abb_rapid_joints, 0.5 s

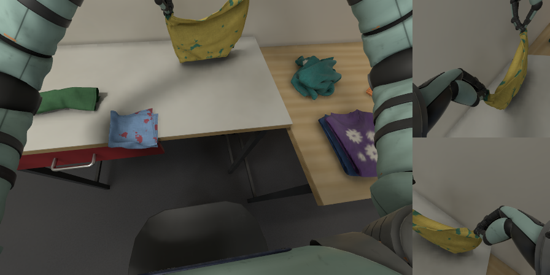R joints 86 56 -33 87 92 -95 74, 669 -180 1066, 13 28 -95, 99 2 14, 0, tips 11 43 100, 17 40 102, 4 47 104. L joints 90 34 -34 82 84 -98 71, 654 17 1033, 5 -24 -97, -95 29 -12, 0, tips 12 -44 99, 18 -46 105, 4 -43 103. Torso joints 155. Base. Head -8 50. Camera 193 -11 1244, 43 -9 -90, -13 -99 3
T_ROB_R: MoveAbsJ [86.2,55.5,-32.5,87.2,91.8,-95.2,74.2], vmax, fine, tool0;
T_ROB_R: g_MoveTo 0.0;
T_ROB_R: Set_thumb [11.3,42.6,99.6];
T_ROB_R: Set_index [17.3,39.7,102.3];
T_ROB_R: Set_middle [3.6,46.5,104.0];
T_ROB_L: MoveAbsJ [90.1,33.8,-34.4,82.2,84.3,-97.6,70.7], vmax, fine, tool0;
T_ROB_L: g_MoveTo 0.0;
T_ROB_L: Set_thumb [12.1,-44.1,99.5];
T_ROB_L: Set_index [17.7,-45.9,104.6];
T_ROB_L: Set_middle [3.5,-43.4,103.2];
Set_torso [154.7];
Set_base [0.0,0.0,0.0];
Set_head [-8.0,50.0];

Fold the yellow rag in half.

T_ROB_R: MoveAbsJ [86.6,57.2,-28.6,84.7,95.1,-92.9,67.6], vmax, fine, tool0;
T_ROB_R: Set_thumb [16.4,62.4,86.7];
T_ROB_R: Set_index [16.4,25.5,93.8];
T_ROB_R: Set_middle [4.2,36.4,98.8];
T_ROB_L: MoveAbsJ [95.1,33.8,-33.4,79.9,82.6,-98.5,78.4], vmax, fine, tool0;
T_ROB_L: Set_thumb [16.9,-63.4,87.2];
T_ROB_L: Set_index [16.4,-25.9,94.1];
T_ROB_L: Set_middle [4.1,-36.0,99.1];
Set_base [0.2,0.0,0.0];
